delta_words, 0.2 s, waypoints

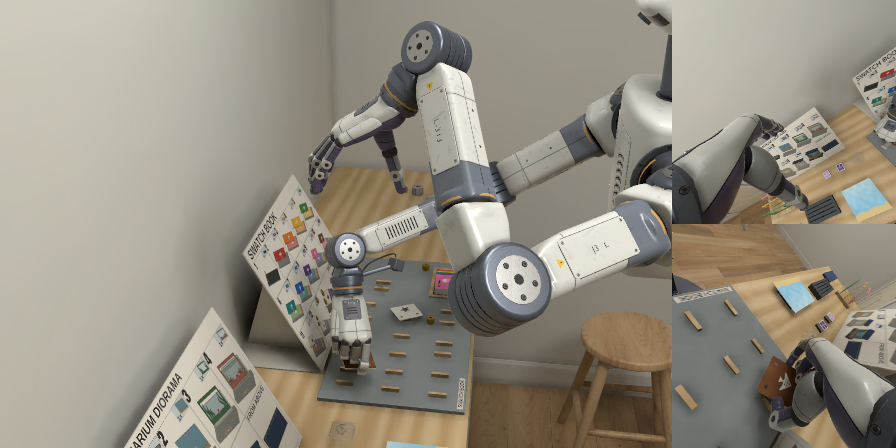R 25 961 1409, -5 99 12, 14 12 -98, 34, tips 15 13 111, 16 79 112, 6 45 63, -10 43 56, -22 42 51. L 26 466 1132, 0 100 0, 98 0 -19, 96, tips 15 12 123, 21 -106 124, 4 -106 125, -13 -107 122, -28 -104 102. Base. Camera 1015, -1 42 91, 100 2 0

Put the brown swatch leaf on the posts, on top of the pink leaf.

R right 8 up 13 away 12 tipaway 0 close 15t500507499i500495499m500500501r500500500l501499501 L right 0 B500499500
